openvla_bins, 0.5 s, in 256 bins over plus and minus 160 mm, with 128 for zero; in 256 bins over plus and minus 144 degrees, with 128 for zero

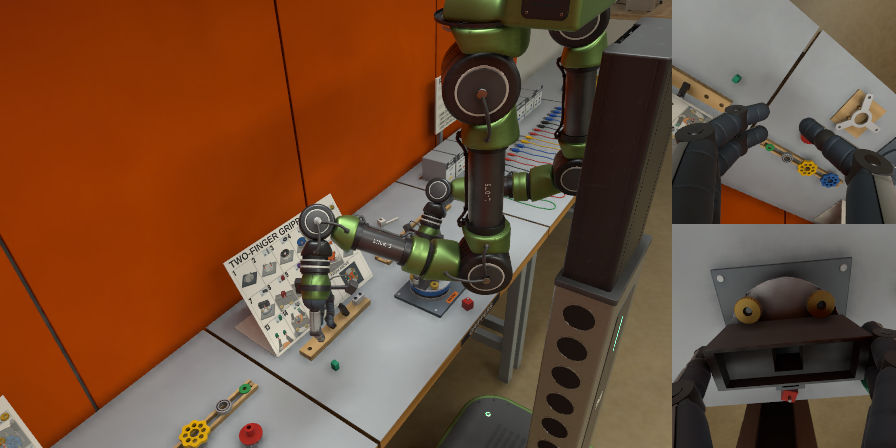R 274 129 1535, 12 82 57, 62 -50 60, 126, tips 0 -73 146, 12 75 146, -12 75 146. L -29 223 1115, 10 82 56, -17 57 -80, 27, tips 0 23 146, 12 -21 147, -12 -22 146. Base. Camera 1883, -10 -82 -56

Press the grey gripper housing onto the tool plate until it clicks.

126 112 118 128 128 128 254 128 128 128 128 127 129 128 128 128 128 128 128 128 128 128 55 128 128 128 128 128 128 128 128 128 128 128 128
